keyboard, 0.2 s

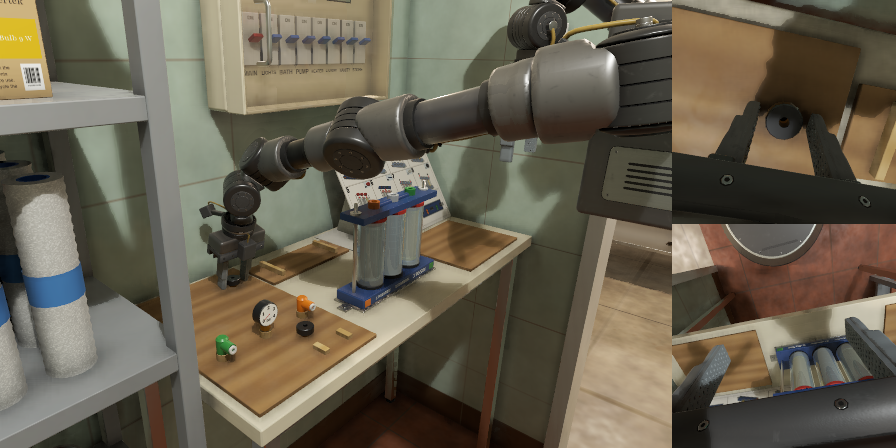R 337 167 871, 0 100 0, -64 0 -77, 110. L -218 464 934, -17 97 16, 69 0 73, 46. Base. Camera 481, 0 34 94, 100 -1 0

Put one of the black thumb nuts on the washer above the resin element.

-
